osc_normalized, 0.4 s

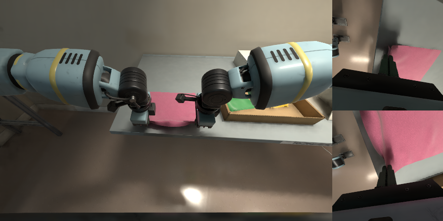R 495 -129 47, 20 -2 -98, 98 -6 21, 2. L 501 79 48, 20 -2 -98, 98 -6 20, 2. Base. Head 0 49. Camera 215 0 436, 66 0 -75, 0 -100 0

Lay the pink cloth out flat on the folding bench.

[-0.078, 0.003, -0.003, 0.002, -0.034, 0.000, 0.64, -0.083, 0.005, -0.008, 0.001, -0.036, 0.001, 0.63, 0.000, 0.000, 0.000, 0.000, 0.000]
